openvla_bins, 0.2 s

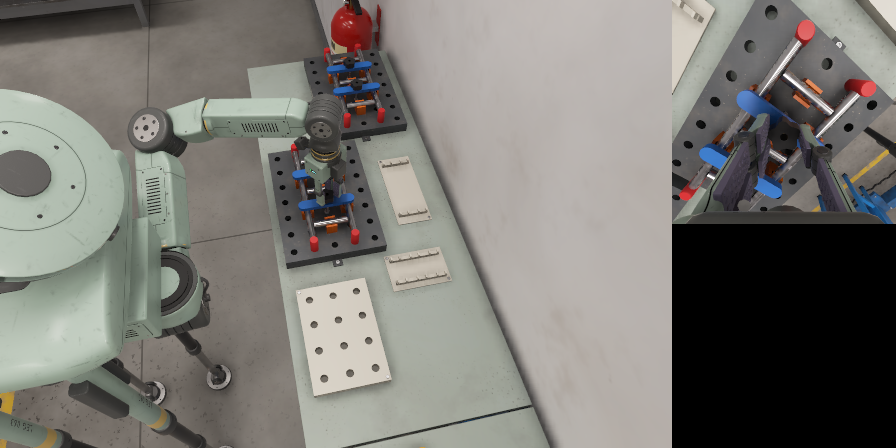R -22 -74 1121, 0 55 84, -65 64 -42, 32. Base. Camera 1006, 0 -55 -84

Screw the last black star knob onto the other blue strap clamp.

128 128 127 128 128 128 0 128 128 128
